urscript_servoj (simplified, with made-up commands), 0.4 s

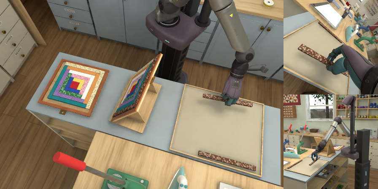R joints -70 39 20 98 -71 43 107, 196 529 978, 0 0 -100, 86 50 0, 17, tips 15 31 124, 24 63 126, 7 63 125, -10 43 56, -22 41 51. Torso joints 745. Base. Camera 819 525 1894, -33 -31 -89, -70 72 1
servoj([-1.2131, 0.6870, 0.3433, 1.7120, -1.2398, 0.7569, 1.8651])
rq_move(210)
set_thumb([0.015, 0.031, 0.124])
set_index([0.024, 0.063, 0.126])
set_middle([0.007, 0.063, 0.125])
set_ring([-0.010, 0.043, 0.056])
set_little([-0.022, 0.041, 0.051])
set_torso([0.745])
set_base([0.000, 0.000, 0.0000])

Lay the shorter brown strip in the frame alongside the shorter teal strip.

servoj([-0.9889, 0.3862, 0.4216, 1.8235, -1.0007, 0.7500, 1.5230])
rq_move(250)
set_thumb([0.016, 0.042, 0.121])
set_index([0.023, 0.057, 0.124])
set_middle([0.006, 0.059, 0.123])
set_ring([-0.010, 0.042, 0.056])
set_little([-0.021, 0.041, 0.051])
